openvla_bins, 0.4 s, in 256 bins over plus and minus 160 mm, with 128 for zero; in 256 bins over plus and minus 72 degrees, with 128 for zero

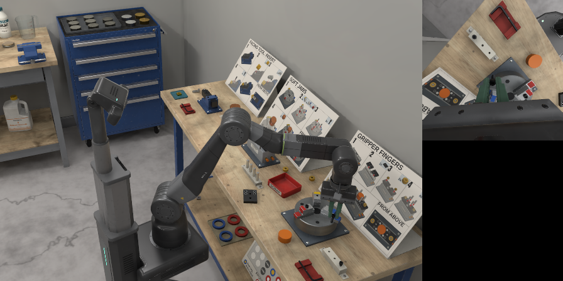R 424 255 1611, -1 83 55, -97 -15 20, 12. Base. Camera 2168, 1 -83 -56

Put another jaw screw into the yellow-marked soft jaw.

123 89 183 130 57 81 0 128 128 128
